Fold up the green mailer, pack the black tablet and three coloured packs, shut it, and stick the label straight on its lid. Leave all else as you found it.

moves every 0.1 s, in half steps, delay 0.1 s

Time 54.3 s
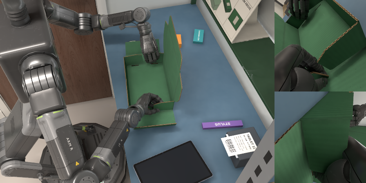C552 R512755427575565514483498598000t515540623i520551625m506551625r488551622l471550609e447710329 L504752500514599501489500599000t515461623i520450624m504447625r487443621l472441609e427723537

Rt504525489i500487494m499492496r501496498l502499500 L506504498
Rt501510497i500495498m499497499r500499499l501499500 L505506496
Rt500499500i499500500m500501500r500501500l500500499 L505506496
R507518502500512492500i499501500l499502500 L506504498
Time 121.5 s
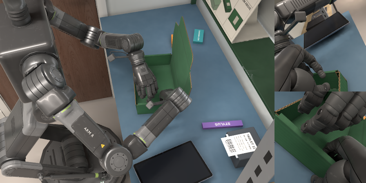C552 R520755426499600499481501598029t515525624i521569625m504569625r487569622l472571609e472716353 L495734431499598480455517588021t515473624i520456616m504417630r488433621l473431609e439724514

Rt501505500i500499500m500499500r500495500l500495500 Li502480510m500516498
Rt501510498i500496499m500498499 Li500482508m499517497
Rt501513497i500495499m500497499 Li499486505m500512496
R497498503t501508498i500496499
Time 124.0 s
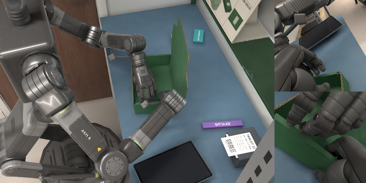C552 R518755425499600499493501600003t515540622i521558624m504558624r488558622l473558609e469717350 L494735430497598481464517592024t515473624i521434626m504434625r488433621l473431609e440723513

Rt500501500 L495524512
Rt500501500i500499500 L497524511
L497528513500500500500
Rt500503499m500499500 L495536514
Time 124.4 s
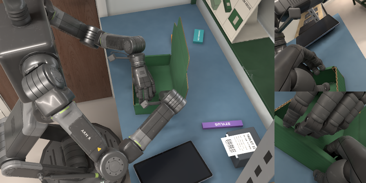C552 R518755425499600499493501600008t515537623i521560625m504560624r488559622l473559609e468717350 L493738431497598479466518592025t515473624i522432626m504434625r488433621l473431609e438725515

Ri500498499m500498499 L498544515i499504499
L497542513i498508499
Rt501504499 Li498510499
Ri500498499 Li498512499m500499501
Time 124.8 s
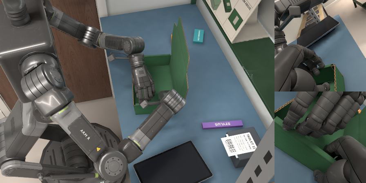C552 R518755425499600499493501600007t514537622i521560625m504559624r488559622l473559609e468717350 L493740432498597476466522592028t515473624i522426626m504435625r488433621l473431609e436726516

Rt501504498 Li498514498
Rt502504498 Li498515498m500498501
Ri500497499 Li498516498
Rt501498502i500501501m500501501r500498499 Li499518497
Rt501502500i500499500m501500500 L500530508i499519497
Rt501508498i499496499m500498500 L500518506i499520497m500496501
Rt501507498i499497499r500498499 L501508502i498521496
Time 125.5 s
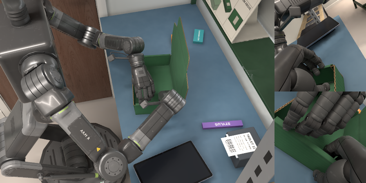C552 R518755425499600499493501600008t515537623i521560625m504560625r487559622l473559609e468717350 L493740432498597476466522591027t515473624i522427626m504436625r488433621l473431609e436726516

Rt501504499l500499500 L499498498i498521495
Rt500501500i500499500m500499500r500499500 L498488499i499520494m499494501
Rt500499501 L499480502i499520494
Rt499498501i501500500 L500482506m500493502
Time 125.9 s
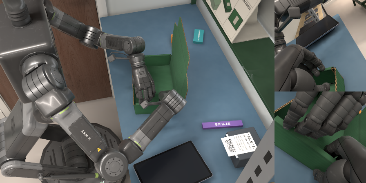C552 R518755425499600499493501600006t516538623i520560625m504560625r487559622l473558609e468717350 L493738431496598479466519592022t515473624i520436626m504436624r488433621l473431609e438725515

Rl500499500 L499492504i500493502m500501500
L499504502i501486504m501503500
L499514502i501486504
L498520507
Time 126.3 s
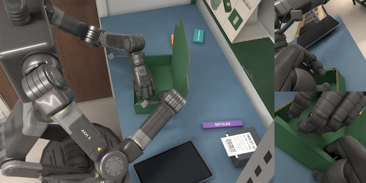C552 R518755425499600499493501600009t515536624i521560625m504559625r487558622l473558609e469717350 L493737432496598480466517592021t515473624i520442624m504432626r488433621l473431609e438724515

Rt500499500 L496524509
L497530513i500497500
L498538515
Rt500497500i500501500m500502500r500503500l500506500 L500540515
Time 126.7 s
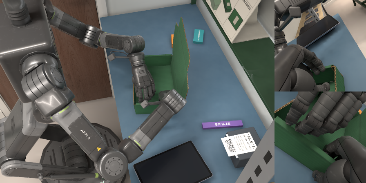C552 R518755425499600499493501600009t515535624i521560625m504559625r487558622l473557609e468717350 L493739433497598478466519592024t515473624i521434625m504433626r488433621l473431609e437725516

hold
Rr500503500
Li500501500m499499500
L496498501
